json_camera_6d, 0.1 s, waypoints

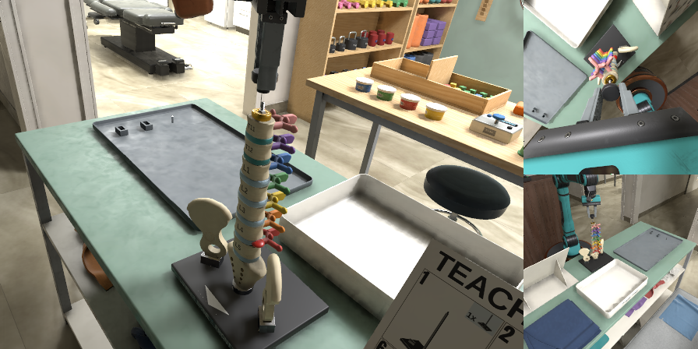R 3 -118 453, -11 85 52, 12 53 -84, 30. Camera 1268, 10 -85 -52
{"arm": {"position": [0.003, -0.118, 0.453], "rotation": [0.987, 0.030, 0.158, 0.119, 0.526, -0.842], "gripper": 0.030}}

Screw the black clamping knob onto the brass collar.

{"arm": {"position": [0.003, -0.116, 0.453], "rotation": [0.989, 0.032, 0.146, 0.108, 0.526, -0.843], "gripper": 0.000}}
